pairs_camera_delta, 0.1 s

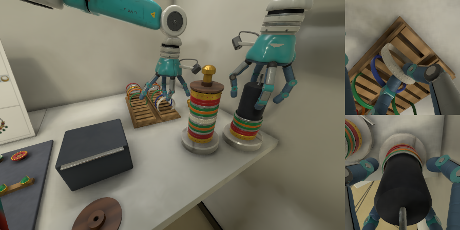R 198 -46 321, 0 85 53, 95 17 -26, 77, tips 0 -45 123, 45 0 123, 0 46 123, -46 0 123. L -20 -64 466, -9 87 49, 39 48 -79, 7, tips 0 10 123, 84 0 117, 0 -11 123, -86 0 116. Base. Head 34 31. Camera 1064, 0 -85 -52

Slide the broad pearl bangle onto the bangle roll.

R: position x=-1 y=-37 z=-23 grip=+1 thumb thumb_x=+0 thumb_y=+0 thumb_z=+0 index index_x=+0 index_y=+0 index_z=+0 middle middle_x=+0 middle_y=+0 middle_z=+0 ring ring_x=+0 ring_y=+0 ring_z=+0 | L: position x=+0 y=+0 z=+0 grip=-7 thumb thumb_x=+0 thumb_y=-7 thumb_z=-4 index index_x=-3 index_y=+0 index_z=+2 middle middle_x=+0 middle_y=+9 middle_z=-5 ring ring_x=+5 ring_y=+0 ring_z=+3 | base forward=+0 left=+0 turn_left=+0.0
